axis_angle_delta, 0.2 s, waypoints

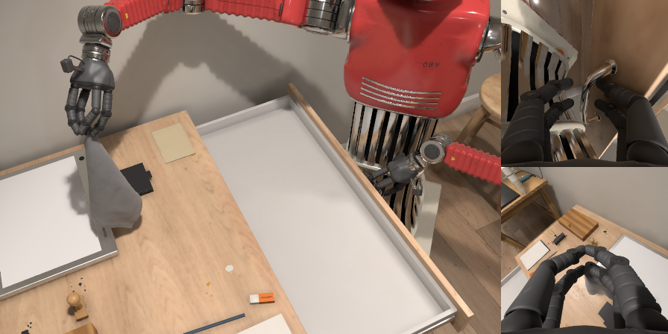R 625 -619 1017, 76 11 -64, 0 -99 -17, 0, tips 18 -3 147, 18 6 149, -18 12 146, -18 -4 148. L 197 1 538, 15 -57 -81, 60 -60 53, 33, tips 19 24 146, 18 -25 146, -18 -25 147, -18 25 147. Camera 1215 30 1793, -59 -26 -76, -35 93 -4

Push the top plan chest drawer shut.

right position: -0.2 -1.8 -0.1; rotation: -0.08 0.04 1.00 5.5; thumb: 0.0 3.0 -2.0; index: 0.0 -4.4 -3.4; middle: 0.0 -4.0 -2.6; ring: 0.0 4.2 -3.3
left position: 0.1 -0.1 0.0; rotation: 0.91 0.00 -0.42 0.1; gripper: 3.7; thumb: 0.0 0.4 0.1; index: 0.0 0.0 0.1; middle: 0.0 -0.1 0.1; ring: 0.0 0.1 0.0
